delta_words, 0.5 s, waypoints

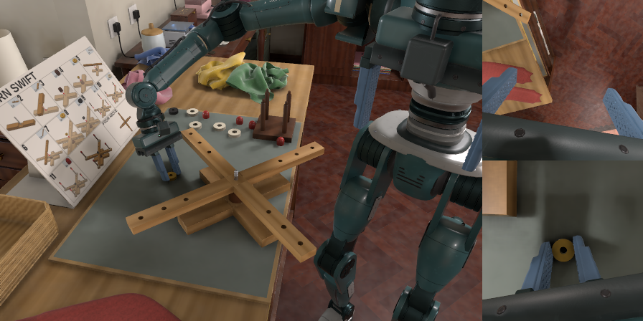R -182 620 786, 27 93 -26, -68 0 -73, 27. L 185 229 355, 0 100 0, 74 0 -67, 110. Base. Camera 645, 0 59 80, 100 0 0

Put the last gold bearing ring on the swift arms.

R right 3 up 15 near 2 close 27 B500500500
